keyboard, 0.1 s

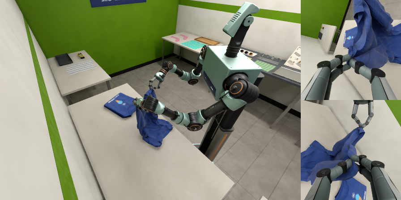R 11 669 893, -56 54 -63, -75 -65 10, 0, tips 0 -5 142, 12 7 144, -12 8 144. L -94 669 702, -40 64 66, 64 71 -31, 0, tips 0 4 141, 12 -8 145, -12 -6 144. Base. Camera 1895, 0 67 75, 100 0 0

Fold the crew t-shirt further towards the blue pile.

R> a1 r8 s1 q1 j1 L> r8 s2 j1
